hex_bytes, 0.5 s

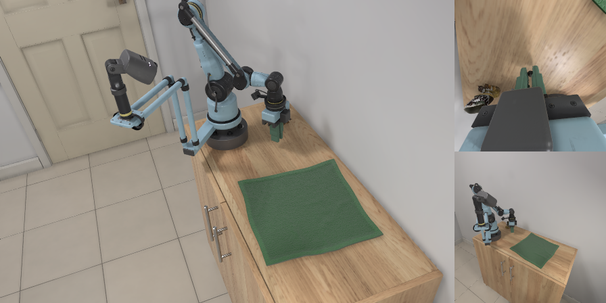R 81 870 1117, 1 100 0, -60 1 -80, 11. Camera 910, -6 63 77, 99 10 0

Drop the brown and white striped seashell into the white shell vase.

7D35904CC87C8FB264E78
